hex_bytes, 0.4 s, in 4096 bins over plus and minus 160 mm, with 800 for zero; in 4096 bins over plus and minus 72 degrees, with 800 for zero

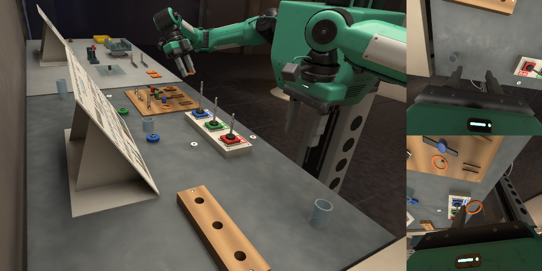R -35 315 1084, 46 84 -30, 57 -2 82, 39. L 228 269 533, 0 100 0, -47 0 88, 57. Base. Camera 453, 3 48 88, 100 -7 0

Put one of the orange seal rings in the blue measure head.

3BC5377EE6BC8805B3BBC8057F78058008008007B7800801801
